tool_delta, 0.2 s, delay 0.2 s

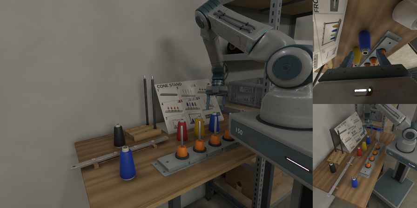R 311 260 927, -20 92 -34, 86 0 -51, 68. Base. Camera 392, -1 23 97, 100 5 0

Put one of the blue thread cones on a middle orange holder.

R499500542 B500500500
